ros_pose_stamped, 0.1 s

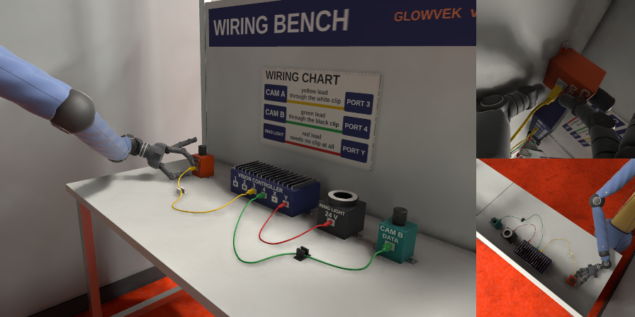R 1013 -176 45, 76 -52 -40, 57 23 79, 76, tips 0 -27 176, 15 127 155, -15 16 178. Base. Camera 184 -1449 518, 63 73 -28, 76 -65 1
pose: {position: {x: 1.0134, y: -0.1761, z: 0.0453}, orientation: {x: 0.610, y: 0.573, z: 0.118, w: 0.534}}
gripper: {position: 0.0763}
thumb: {thumb_x: 0.0000, thumb_y: -0.0274, thumb_z: 0.1758}
index: {index_x: 0.0152, index_y: 0.1266, index_z: 0.1549}
middle: {middle_x: -0.0152, middle_y: 0.0162, middle_z: 0.1779}
base: {forward: 0.0000, left: 0.0000, turn_left: 0.000}

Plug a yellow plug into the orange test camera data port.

pose: {position: {x: 1.0080, y: -0.1765, z: 0.0463}, orientation: {x: 0.616, y: 0.573, z: 0.117, w: 0.527}}
gripper: {position: 0.0767}
thumb: {thumb_x: 0.0000, thumb_y: -0.0278, thumb_z: 0.1760}
index: {index_x: 0.0152, index_y: 0.1272, index_z: 0.1552}
middle: {middle_x: -0.0152, middle_y: 0.0165, middle_z: 0.1772}
